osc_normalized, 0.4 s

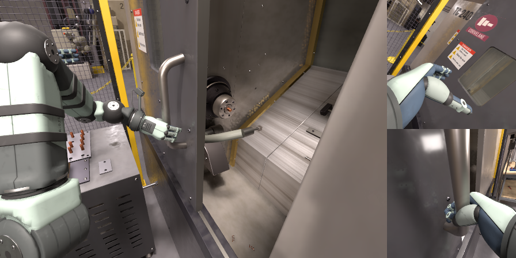R 458 -282 1199, 71 -45 -54, -52 -85 3, 0, tips 14 41 101, 18 46 104, 4 33 101, -10 41 100. L 449 78 1420, 45 -89 5, -89 -45 3, 81, tips 13 10 103, 18 -89 104, 3 -89 105, -11 -90 102. Camera -12 -493 1513, 82 27 -51, 31 -95 0

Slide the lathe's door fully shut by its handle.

[-0.379, -0.383, 0.003, -0.004, -0.013, -0.388, 1.00, 0.000, 0.000, 0.000, 0.000, 0.000, 0.000, 0.000, 0.000, 0.000, 0.000, 0.000, 0.000, 0.002, 0.002, 0.000, 0.000, 0.000, 0.000, -1.00, 0.000, 0.000, 0.000, 0.000, 0.000, 0.000, 0.000, 0.000, 0.000, 0.000, 0.000, 0.000]
